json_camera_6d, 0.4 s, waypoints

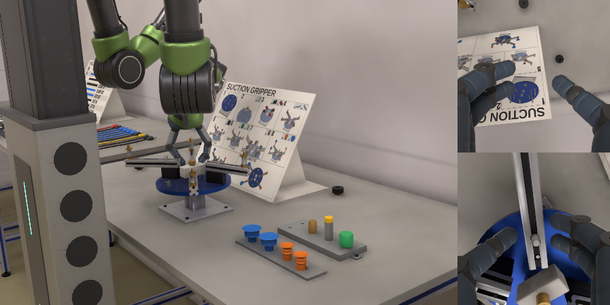R -97 17 1474, 11 94 33, 99 -13 2, 32, tips 0 -25 145, 12 24 147, -12 24 146. L -114 -279 1689, 5 97 25, -33 -22 92, 36, tips 0 27 145, 12 -26 147, -12 -26 147. Base. Camera 490, -5 -97 -25
{"right": {"position": [-0.097, 0.017, 1.474], "rotation": [-0.064, -0.329, 0.942, 0.992, -0.126, 0.023], "gripper": 0.032, "thumb": [0.000, -0.025, 0.145], "index": [0.012, 0.024, 0.147], "middle": [-0.012, 0.024, 0.146]}, "left": {"position": [-0.114, -0.279, 1.689], "rotation": [-0.943, 0.126, -0.309, -0.330, -0.218, 0.919], "gripper": 0.036, "thumb": [0.000, 0.027, 0.145], "index": [0.012, -0.026, 0.147], "middle": [-0.012, -0.026, 0.147]}, "base": [0.000, 0.000, 0.000]}

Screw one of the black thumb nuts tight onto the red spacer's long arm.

{"right": {"position": [-0.055, -0.059, 1.453], "rotation": [-0.029, -0.378, 0.925, 0.993, -0.116, -0.016], "gripper": 0.033, "thumb": [0.000, -0.028, 0.145], "index": [0.012, 0.026, 0.147], "middle": [-0.012, 0.026, 0.146]}, "left": {"position": [-0.114, -0.279, 1.689], "rotation": [-0.943, 0.126, -0.309, -0.330, -0.218, 0.918], "gripper": 0.036, "thumb": [0.000, 0.027, 0.145], "index": [0.012, -0.026, 0.147], "middle": [-0.012, -0.026, 0.147]}, "base": [0.000, 0.000, 0.000]}
